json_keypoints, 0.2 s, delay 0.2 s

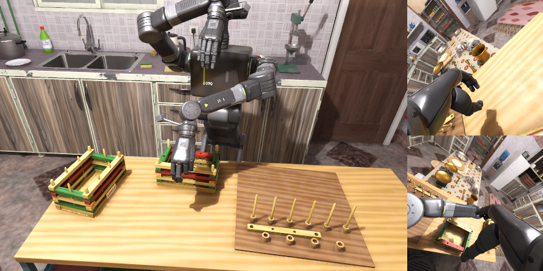R 367 46 503, 0 0 -100, 100 0 0, 96, tips 15 -12 123, 21 106 124, 4 106 125, -13 107 122, -28 104 102. L 641 -2 175, 1 2 -100, -100 -7 -1, 29, tips 15 -25 124, 24 -69 125, 6 -69 126, -10 -40 66, -22 -39 60. Base. Camera 1331 257 806, -82 -21 -54, -26 97 2
{"right": {"points": [367.7, 45.8, 622.5, 309.4, 46.1, 502.7, 425.4, 46.3, 502.3], "thumb": [15.0, -12.0, 123.1], "index": [21.1, 105.7, 124.2], "middle": [4.0, 106.2, 125.3], "ring": [-12.5, 106.7, 121.6], "little": [-28.1, 104.4, 102.2]}, "left": {"points": [640.7, -4.1, 295.2, 616.7, -3.8, 175.0, 666.0, -0.2, 175.4], "thumb": [14.8, -24.7, 124.4], "index": [23.7, -69.2, 125.3], "middle": [5.9, -69.1, 125.7], "ring": [-9.9, -40.4, 65.8], "little": [-21.8, -38.8, 59.6]}, "base": [0.0, 0.0, 0.000]}

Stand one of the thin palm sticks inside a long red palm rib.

{"right": {"points": [367.5, 48.1, 622.5, 309.1, 48.4, 502.6, 425.1, 48.6, 502.3], "thumb": [14.9, -11.9, 123.1]}, "left": {"points": [633.7, 102.9, 292.2, 613.7, 103.0, 172.1, 655.0, 106.8, 172.3], "thumb": [15.0, -28.8, 123.8], "index": [23.7, -66.8, 125.3], "middle": [5.9, -65.7, 125.2], "ring": [-10.0, -40.5, 65.3], "little": [-21.5, -38.7, 59.5]}, "base": [0.1, -0.1, 0.000]}
